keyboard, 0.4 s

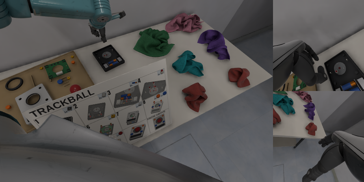R 499 380 104, 0 100 0, 34 0 94, 96, tips 15 -12 123, 21 106 124, 4 106 125. L -179 425 541, -2 100 2, 66 3 -75, 11, tips 18 -29 106, 17 -66 108, 7 -44 74. Base. Head 20 60. Camera 569, 0 87 50, 100 0 0

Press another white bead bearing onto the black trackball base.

L> d21 f18 s21 k4 e2 l4
